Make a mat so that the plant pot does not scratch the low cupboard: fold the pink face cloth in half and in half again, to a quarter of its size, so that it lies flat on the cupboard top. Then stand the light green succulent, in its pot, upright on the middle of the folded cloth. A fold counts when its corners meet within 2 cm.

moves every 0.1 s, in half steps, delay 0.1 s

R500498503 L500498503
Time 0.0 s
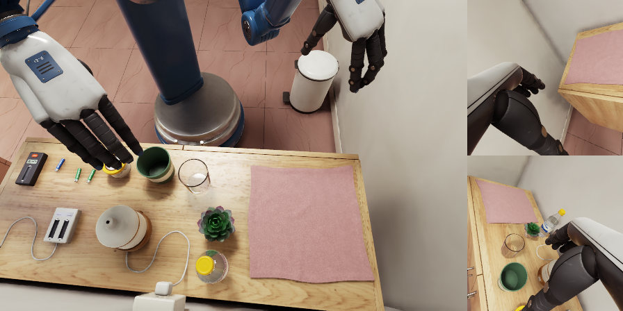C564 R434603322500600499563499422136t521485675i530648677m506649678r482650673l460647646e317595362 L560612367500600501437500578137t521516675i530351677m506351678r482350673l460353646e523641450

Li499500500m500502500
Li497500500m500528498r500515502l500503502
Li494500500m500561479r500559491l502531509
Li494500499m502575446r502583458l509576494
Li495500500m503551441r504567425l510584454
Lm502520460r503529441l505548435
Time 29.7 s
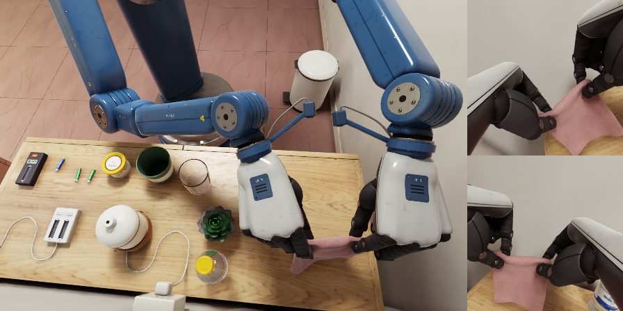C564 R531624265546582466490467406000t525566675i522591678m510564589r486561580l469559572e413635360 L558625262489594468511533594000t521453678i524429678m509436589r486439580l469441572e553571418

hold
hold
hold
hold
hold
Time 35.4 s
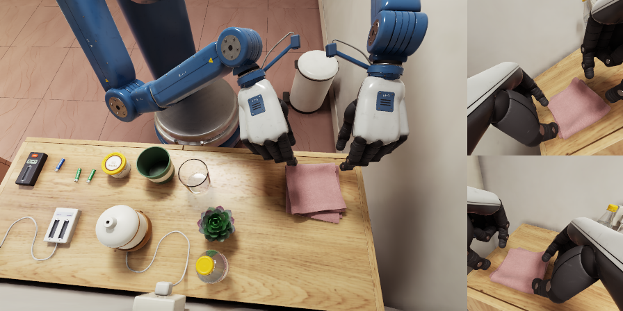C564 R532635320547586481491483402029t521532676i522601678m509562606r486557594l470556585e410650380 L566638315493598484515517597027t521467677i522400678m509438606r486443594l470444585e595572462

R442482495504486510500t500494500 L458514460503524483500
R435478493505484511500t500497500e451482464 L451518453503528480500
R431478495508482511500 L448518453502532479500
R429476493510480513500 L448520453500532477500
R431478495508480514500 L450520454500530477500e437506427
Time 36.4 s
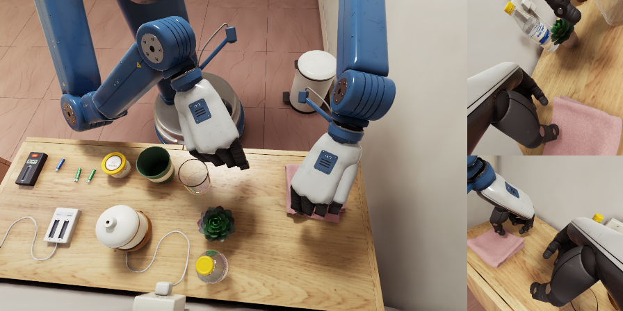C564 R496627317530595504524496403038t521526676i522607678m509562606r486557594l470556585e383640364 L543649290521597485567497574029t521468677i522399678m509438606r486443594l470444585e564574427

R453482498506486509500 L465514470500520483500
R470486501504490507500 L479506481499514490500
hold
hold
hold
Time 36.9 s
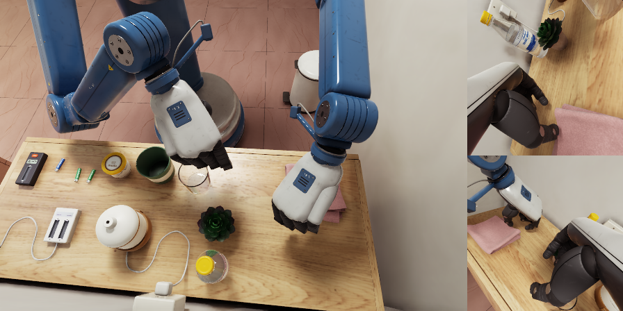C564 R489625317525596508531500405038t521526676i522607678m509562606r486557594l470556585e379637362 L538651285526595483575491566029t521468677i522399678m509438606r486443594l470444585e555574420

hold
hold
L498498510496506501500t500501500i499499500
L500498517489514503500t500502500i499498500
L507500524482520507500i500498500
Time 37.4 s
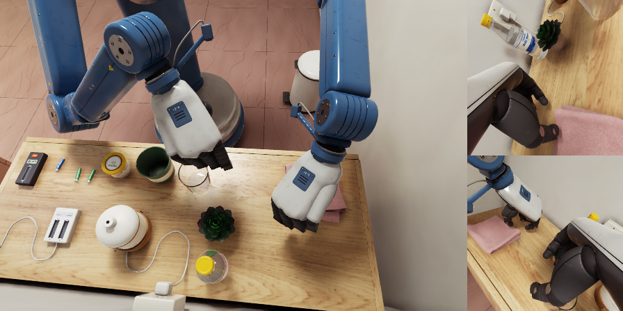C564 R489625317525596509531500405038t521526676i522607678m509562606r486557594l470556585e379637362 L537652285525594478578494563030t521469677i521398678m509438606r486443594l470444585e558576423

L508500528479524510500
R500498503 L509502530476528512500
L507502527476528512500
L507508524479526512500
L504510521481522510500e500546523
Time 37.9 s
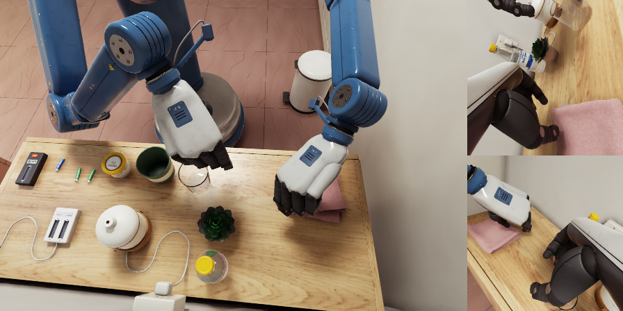C564 R489625317525597509531500405038t521526676i522607678m509562606r486557594l470556585e379637362 L538652291509589455590512542032t521470677i522397678m509438606r486443594l470444585e568589436

L504518516487514510500
L504522510493506507500
L500524506497502506500
L500516503
L501508504500500503500
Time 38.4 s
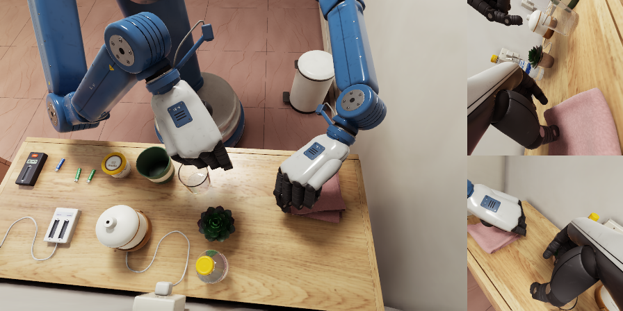C564 R489625317525597509531500405038t521526676i522607678m509562606r486557594l470556585e379637362 L538657292501586448592520534032t521470677i522397678m509438606r486443594l470444585e567597439

hold
Lt501500500
hold
Lt501498500i499501500
R500496503 L503500503i500502500
L504502504t502492499i501508499m500500497r500500497l500500498
L506502506t501498500i500502500m499500500r500501500l501500500
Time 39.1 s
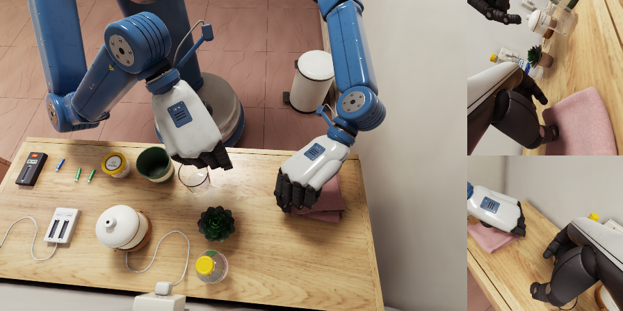C564 R489624317525597508531500405038t521526676i522607678m509562606r486557594l470556585e379637362 L539658292500586448592520534029t521468677i521398678m509438605r486443594l470444585e567597439

L506502506t501496500i500504500l500500501
L507500504500500500500r500500501l500500501
L507500504t501498500i499504500
L507500504t501498500i499504500
L507500504t501498501i500504500
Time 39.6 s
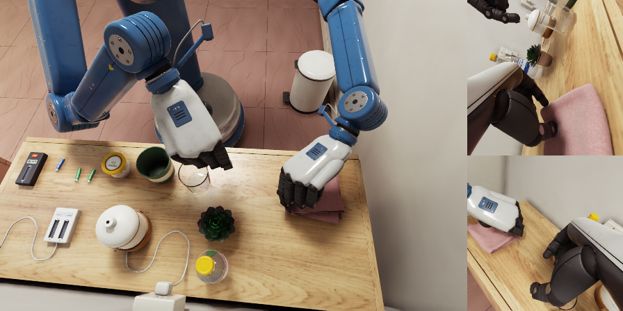C564 R489624317525597508531500405038t521526676i522607678m509562606r486557594l470556585e379637362 L540659293500586448592520534019t521461676i522403678m508438605r486443594l470444585e567597440

L507500504i500505500
L508500506t501498501i500505500
L508500506t501497500i500505500
L507502504t500497500i500505500
L507502504t500498501i500505500
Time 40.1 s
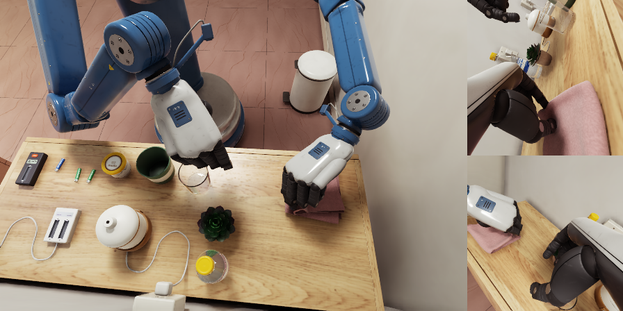C564 R489624317525597508531500405038t521526676i522607678m509562606r486557594l470556585e379637362 L542659293500586448592520534009t521454676i522410678m508438605r486443594l470444585e568598440

L506500506t500499501i500506500
L507500504t501498501i501506500
L507502504t501497501i501506500
L507502504t501497501i501506500
L506500506t500496500i500506500
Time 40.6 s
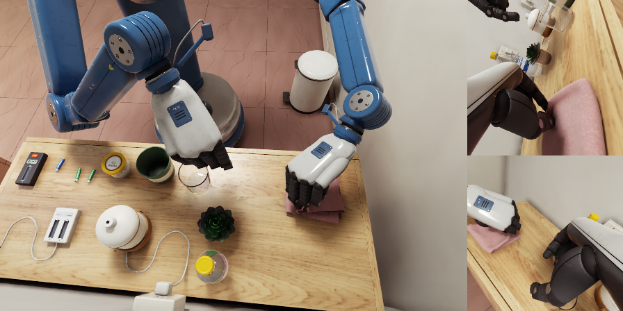C564 R489624317525597508531500405038t521526676i522607678m509562606r486557594l470556585e379637362 L543659294500586448592520534000t521447677i523418679m508438605r486443594l470444585e568598441

Lt500496500i500507500
Lt501495500i501509499
Lt501494500i501505499
Lt501496499i501506498
L500494503500502500500t502483494i503520493m501500498r500500498l501500498
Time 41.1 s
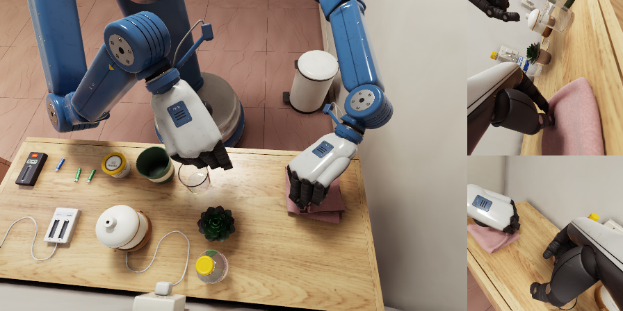C564 R489624317525597508531500405038t521526676i522607678m509562606r486557594l470556585e379637362 L544659294500586448592520534000t520446678i523421680m508438605r486443594l470444585e568598441

L499486501500504500500t504471489i506532488m501500495r500500496l501500496
L496474501500508500500t504462484i507538483r500500496
L493466498500510500500m500500495r500500496l501499496
L489462497500514500500m500500496r500500496l501499496
L486466497500514500500t504463485m500500496r500500496e481472466
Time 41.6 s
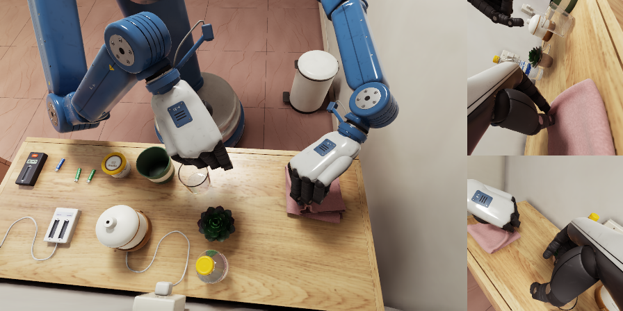C564 R489625317525597508531500405038t521526676i522607678m509562606r486557594l470556585e379637362 L543654294497586448594520528000t521446678i524425679m509438599r486443588l470444579e567595438

L486474497500514500500m500500496r499499496l500499497e476476467
L489480497500512500500m500500496r499499496l500499497
L492490500m500500496r500499496l500499497
Lm500500496r500499497l500499497
Lm500499497r500498498
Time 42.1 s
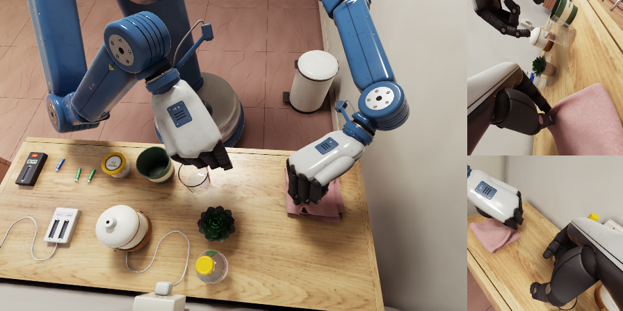C564 R489624317525597508531500405038t521526676i522607678m509562606r486557594l470556585e379637362 L540650292492586449596520519000t521446678i524425679m509438592r486442582l470442574e565591434

Lm500498498l500499498
Lm500498498r499498499l500499499
Lr499498499
L501496504r499498499
hold
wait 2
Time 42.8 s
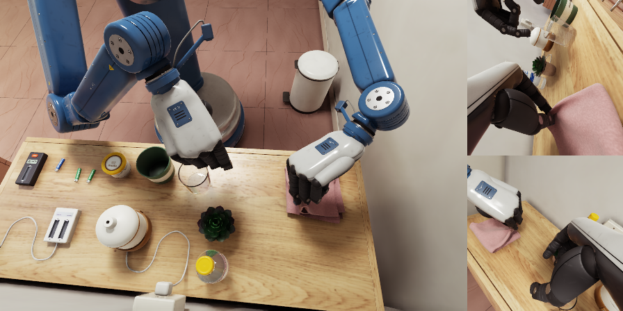C564 R489624317525597508531500405038t521526676i522607678m509562606r486557594l470556585e379637362 L540649292492586449596520519000t521446678i524425679m509435589r485439580l469440572e565591434

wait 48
L503500503500498500500
L504506501500496500500
L506514500500494500500
L506518500500494500500
L503518500
L501518501499496499500
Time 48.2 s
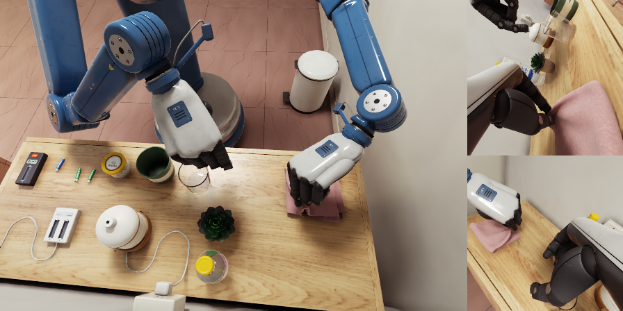C564 R489624317525597508531500405038t521526676i522607678m509562606r486557594l470556585e379637362 L541653292494586449595520523000t521446678i524425679m509435589r485439580l469440572e564593434

L501518501
L501518501
L499512501
L499508504i506536483
L499504504t503472490i504527489m500501504r500501502l501501502
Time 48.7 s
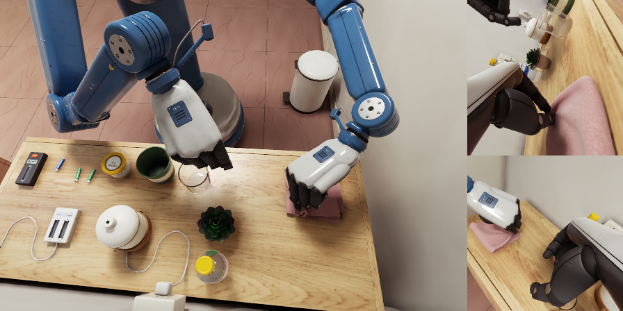C564 R489624317525597508531500405038t521526676i522607678m509562606r486557594l470556585e379637362 L541658291495586449595520525000t521446678i524425679m509435589r485439580l469440572e562595434

L497500503t502485495i502513495m500501508r500501505l502503507
L493498501t500499499i498498499m500503512r501505510l501503510
L493496501t500496499i498501499m500500509r500503510l501502508
L493496501t501500499i499500498m499500508r500501507l500501505
L494496503t501499499r500500503
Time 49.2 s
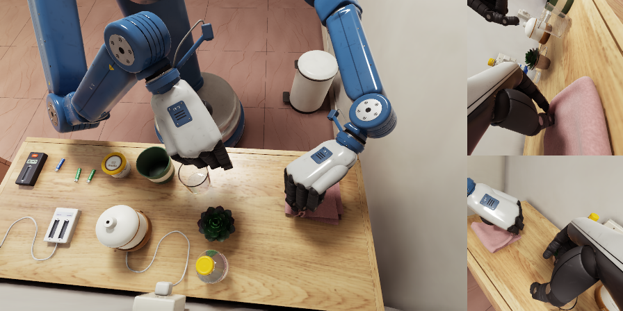C564 R489625317525597508531500405038t521526676i522607678m509562606r486557594l470556585e379637362 L540658291495586449595520525000t520445677i523420679m509438602r486444591l470444583e561595433

L494496503t502503499i499498498r500500502l500500502
L493496501t501502500i499499499
L493494501t502505500i499495499m500501500
L493494501t502505500i499495500
L494496503t501508500i499493501
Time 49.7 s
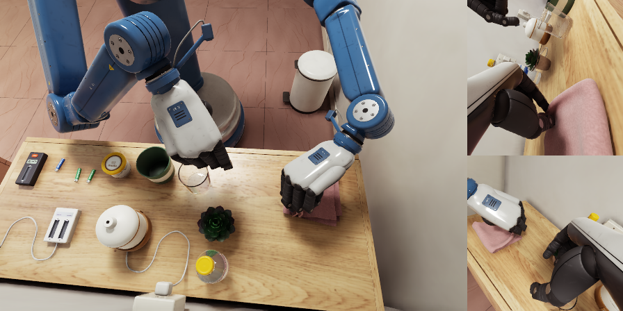C564 R489624317525597508531500405038t521526676i522607678m509562606r486557594l470556585e379637362 L538658290495586449595520525001t521450676i523418677m508438606r486443594l470444585e561595433

L493496504t501507500i499496501
L494496503t500509500i499494501
L494494503i500496501
L494484500500498500500t500508500i499494500
L493472498501494499500t501505500i499496500e504480493
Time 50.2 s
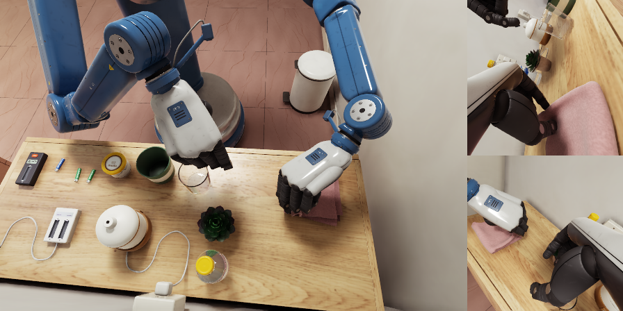C564 R489624317525597508531500405038t521526676i522607678m509562606r486557594l470556585e379637362 L537657290495586449595520525015t521461676i522411678m509438606r486443594l470444585e561595433

L493460496504488496500t501507500i499494500
L493456493510482493500t500504500i500492500
L492460489516478493500t499505501i500489500
L489466483518474493500t499505501i499490500
L490472481520470495500i499494500
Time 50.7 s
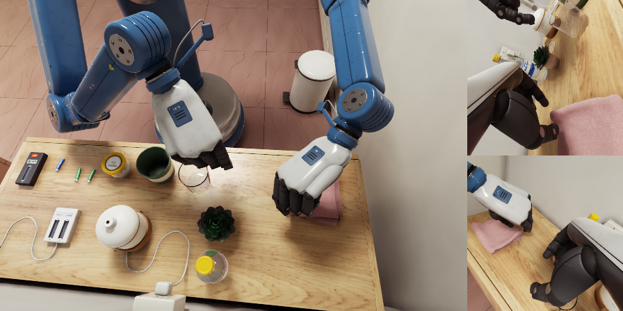C564 R489624317525597508531500405038t521526676i522607678m509562606r486557594l470556585e379637362 L535649287506590457591513540030t522470677i522399678m509438605r486443594l470444585e563584430

L493474482520470495500t500501500
L493474482521470493500
L493474482521472493500
L493476487517476495500
L494482491511482495500
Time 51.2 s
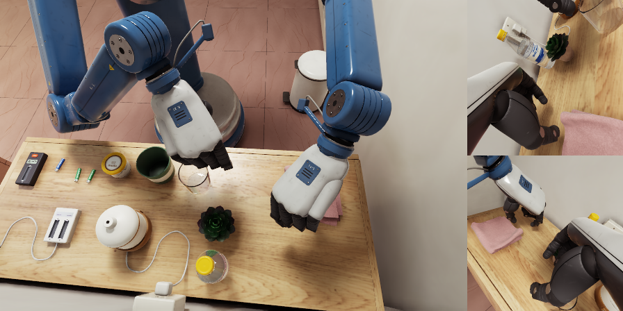C564 R489625317525597508531500405038t521526676i522607678m509562606r486557594l470556585e379637362 L534644282519596480577498564033t521471677i521395678m509438605r486443594l470444585e554571419

L499490499506490497500
hold
L501496504
hold
hold
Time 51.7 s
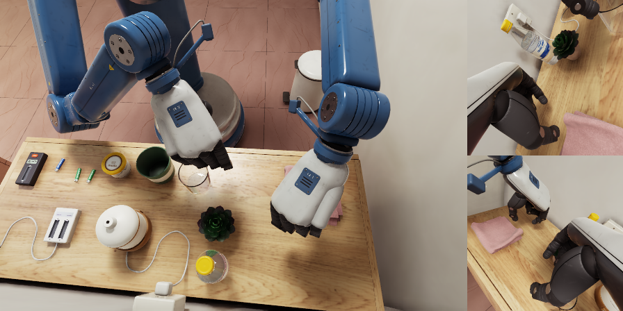C564 R489624317525597508531500405038t521526676i522607678m509562606r486557594l470556585e379637362 L534642282522597485572494569033t521471677i521395678m509438605r486443594l470444585e552570417

hold
hold
L517504514494508497500t500501500i500499500
L535510525487514496500e536518526
L557518536482522495500e557530545
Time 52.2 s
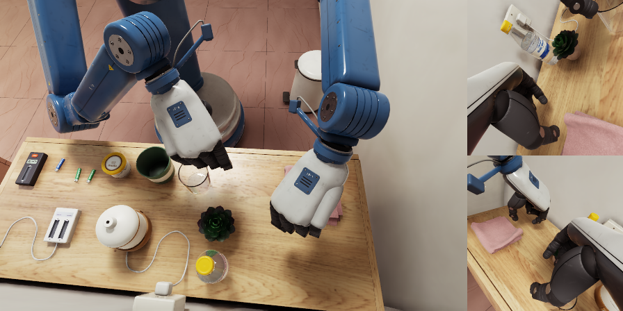C564 R489625317525596509531500405038t521526676i522607678m509562606r486557594l470556585e379637362 L536643283523596482575495566034t521472677i521395678m509438605r486443594l470444585e557571421

L569520542479526495500t500501500e560542553
L576524546476530495500e557556559
L576524544476530495500e544558557
L574526542477530494500e532556550
L567528538479528495500e519552543
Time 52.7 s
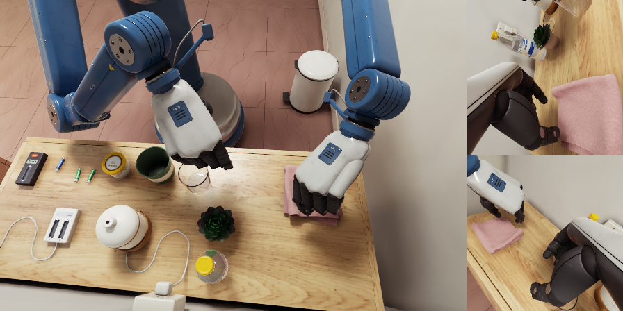C564 R489624317525597508531500405038t521526676i522607678m509562606r486557594l470556585e379637362 L554649291520588457589502546035t521473677i521394678m508438605r486443594l470444585e573583438

L552530530486520497500
L534530520490512498500
L515530510496506499500
L506530506
L499522501
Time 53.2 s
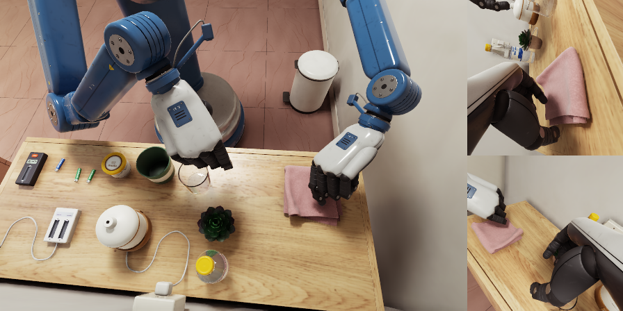C564 R489625317525597509531500405038t521526676i522607678m509562606r486557594l470556585e378637362 L564657296516583446594503533035t521473677i522394678m508438605r486443594l470444585e574591443

L500514503t500498500i500501500
L497506503t500497500i500502500
L497502503500500497500t500492499i500507499m500500498r500499498l501500498
L493498501500500494500t500497500i500503500m500500501r500499500l501500500
L493496501503500492500t500497500i500504500m500500501
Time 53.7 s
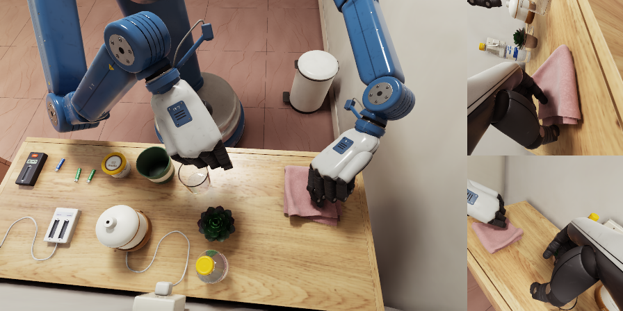C564 R489624317525597508531500405038t521526676i522607678m509562606r486557594l470556585e379637362 L563660296517583446594502533028t521467676i521397678m509439604r486443593l470444584e573592443

L492496500503500492500t500498500i500503500r500500501
L492496500503500492500t500496500i500504500
L493496501502500493500t500496500i500504500
L493496501501500496500t500496500
L493498501503500497500t500496500i500503500
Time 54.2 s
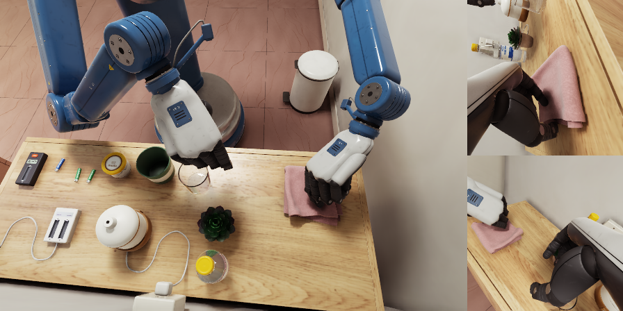C564 R489624317525597508531500405038t521526676i522607678m509562606r486557594l470556585e379637362 L561659295522582448594495533021t521463676i522403678m509439605r486443594l470444585e573589441

L492498500t500496500i500503500
L492498500500500497500t500496500i500503500
L493498501t500496500i500504500
L493498501t500496500
L493498501t500496500i500503501
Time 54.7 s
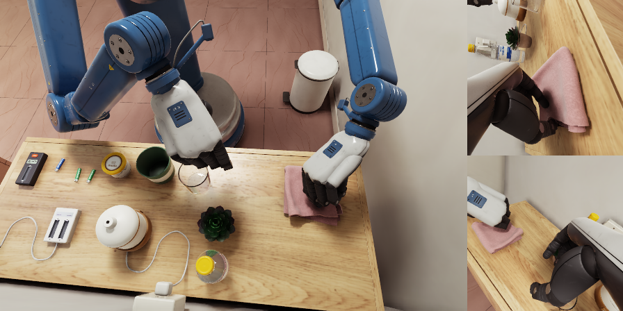C564 R489624317525597508531500405038t521526676i522607678m509562606r486557594l470556585e379637362 L560659295524582449594493533013t522457677i522408677m509439605r486443594l470444585e573589440

L493498501t500496500i500506501
L493498501t500496500i500503501
L492500500t500495500i500505500
L492500500500500503500t500495500i501506500
Lt500495500i501505500
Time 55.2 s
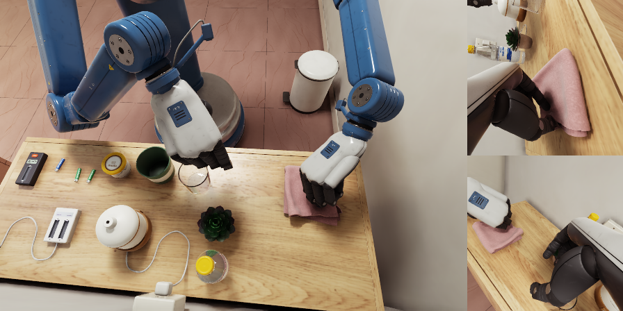C564 R489624317525597508531500405038t521526676i522607678m509562606r486557594l470556585e379637362 L558660294524582449594493533003t521452677i522416678m509439605r486443594l470444585e572589440

L496500501t500495500i501505500
L497500503499500501500t500494500i500506500
Lt500493500i500506500
Lt500492499i501507499
L499498501t501491499i502508498
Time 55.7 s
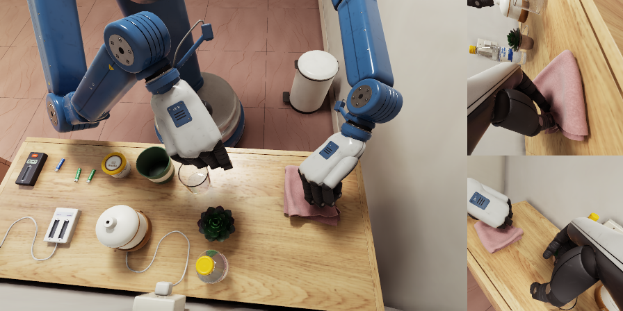C564 R489624317525597508531500405038t521526676i522607678m509562606r486557594l470556585e379637362 L557659294523583448594495533000t521447678i523422679m509439605r486443594l470444585e572589440

L499494501t501486496i502513496m500500499r500500499l500500499e492496489
L499488499499502501500t503474491i504525491m500500496r500500496l500500496e492492486
L496482496499504501500t504463484i506536484m500500495e488494481
L493478493500506503500t504463484i507537483m500500495r500500496l501499496
L492480489500506500500m500500495r500500496l501499496
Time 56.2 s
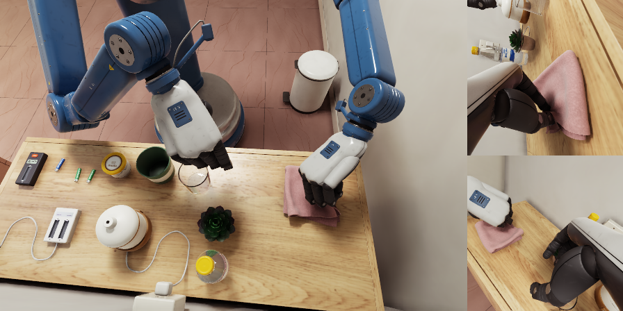C564 R489625317525597508531500405038t521526676i522607678m509562606r486557594l470556585e379637362 L556657293521583448595496531000t521445678i523424679m509439601r486443590l470444581e571588438

L493484487500508500500t504463484m501500496r500500496
L490490490500508500500m501500496r500499496l500499497
L492494494500506500500m500500496r500499496l500499497
Lm500500496r500499496l500499497
L499496501m500500496r499499496l500499497
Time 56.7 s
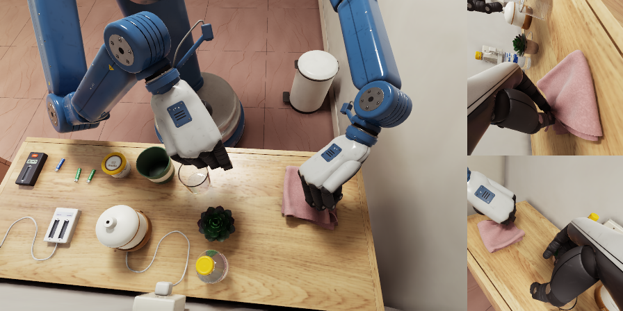C564 R489624317525597508531500405038t521526676i522607678m509562606r486557594l470556585e379637362 L554655289517583447597496525000t521445678i523425679m509438594r486442583l470442576e567587434

Lm500499497l500499497
Lm500498498r499498498
Lm500498498
R500498503 L500502503r500498499
L500506503
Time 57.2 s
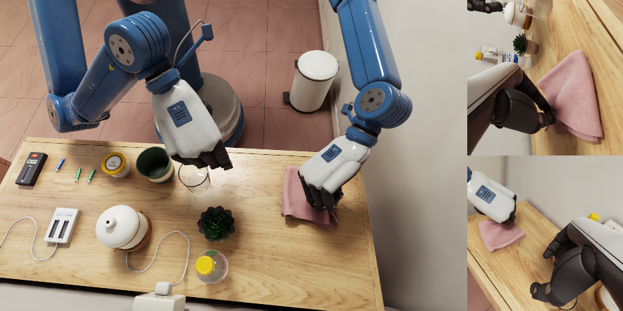C564 R489624317525597508531500405038t521526676i522607678m509562606r486557594l470556585e379637362 L554655289517583447597496525000t521445678i523425679m509436589r486440580l469441572e567587434

L501510504
L504512504
L503510503
L500506503i506535484
L501502504500500497500t503472489i505526489m500501504r500501502l501501502
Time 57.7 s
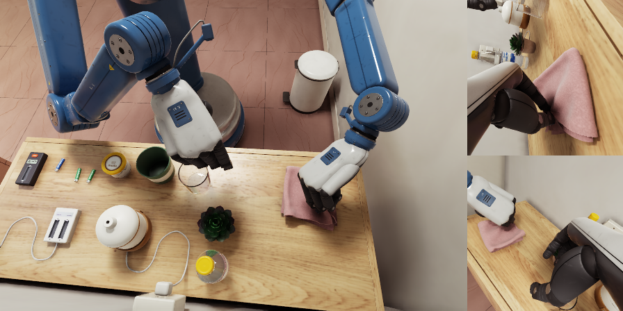C564 R489625317525597508531500405038t521526676i522607678m509562606r486557594l470556585e379637362 L555659289517583447597496525000t521445678i524425679m509436589r486439579l469441572e566589433

L506500506t501485495i502513495m500503510r500502505l501502508
L507498504500500497500t501498498i500499499m500501509r500503511l501502507
L508498506t500497499i500501499m499500511r500502507l500501504
L507498504t501500499i500499499l501502504
L507498504t501499499m500501504r500500503l501502504
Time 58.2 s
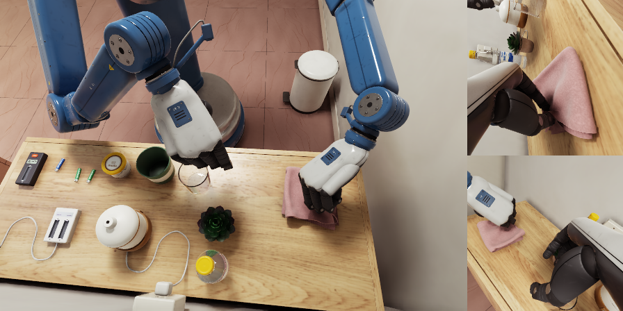C564 R489625317525597508531500405038t521526676i522607678m509562606r486557594l470556585e379637362 L556659289519583447597494525000t521446677i523421679m508438604r486443589l470444580e566588434

L506498506t501503499i500497499m500500502
L506496506t501501499i500499499r500500503l500500502
L507496504t501505500i500496499r500500502
L507496504i500496499l500499501
L506498506t500506500i499492499
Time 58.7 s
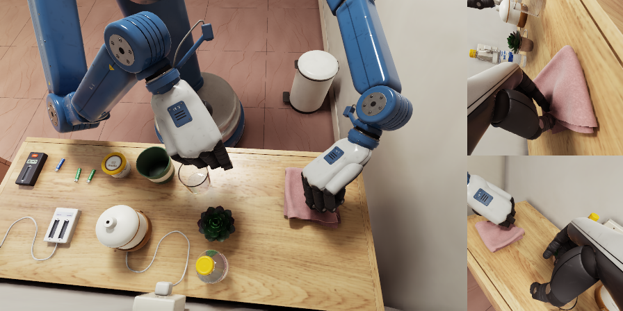C564 R489625317525597508531500405038t521526676i522607678m509562606r486557594l470556585e379637362 L558659290518583447597495525002t522451676i523416677m509438606r486443593l470445584e566588434

L506498506
L506496506t499505500i498491500
L507494504t500505501i498491501
L506484506500498500500t500507501i498488501
L503472506500496500500
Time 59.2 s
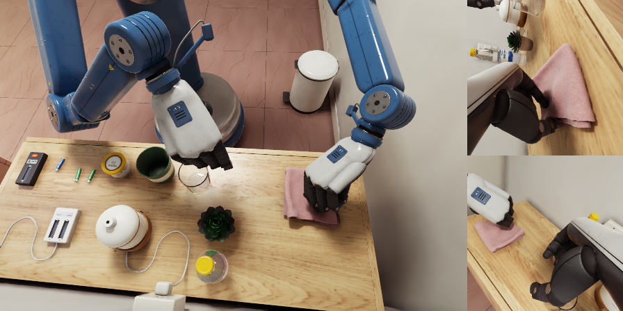C564 R489625317525597508531500405038t521526676i522607678m509562606r486557594l470556585e379637362 L560658290519583447597495526017t521459677i521404677m509438606r486443594l470444585e567588435

L496460504501490501500t500507500i499490500
L489456503506484503500t500508500i500496501e507470493
L476458498511478506500t500510500i501496501e497464483
L463464491514474509500t500510500i501496501e482466470
L451470487517472512500i500497500e469468460
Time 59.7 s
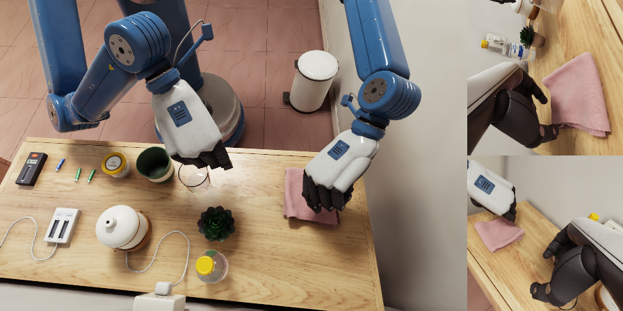C564 R489624317525597508531500405038t521526676i522607678m509562606r486557594l470556585e379637362 L555649290523587457591496540035t521472677i522394678m509438606r486443594l470444585e570580434

L449470485518470513500
L448470487518470513500
L451472489518470510500
L452472488518470510500
L452472488515472510500
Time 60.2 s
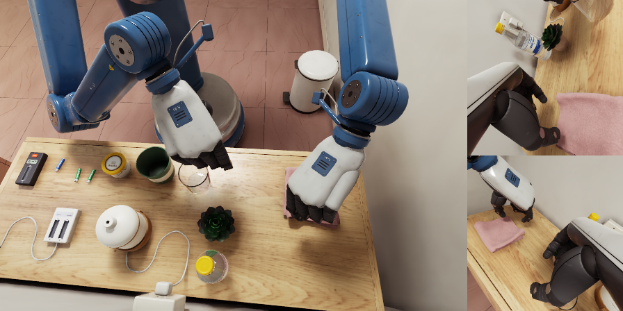C564 R489625317525597508531500405038t521526676i522607678m509562606r486557594l470556585e379637362 L542643286522595479577496564039t521475677i521392678m509438606r486443594l470444585e561571424

L461476491513476507500
L472482494508482506500
L484490498504490504500
hold
hold
